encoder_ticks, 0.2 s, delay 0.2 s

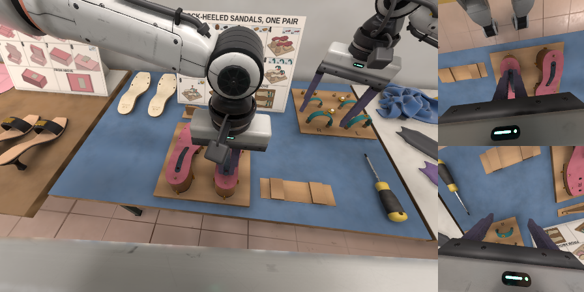R joints 90 48 -79 91 -90 101 -107, 501 -270 128, 0 0 -100, 50 87 0, 98. L joints 111 11 -104 111 106 -75 91, 334 -5 98, 0 1 -100, 7 100 1, 14. Torso joints 354. Head 3 55. Camera 142 4 463, 57 3 -82, 5 -100 0
3067,2592,1150,3086,1023,3195,832,98,3306,2178,866,3313,3252,1198,3087,14,354,2079,2672

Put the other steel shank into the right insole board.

3067,2592,1150,3086,1023,3195,832,98,3296,2179,868,3296,3263,1193,3068,10,354,2079,2672
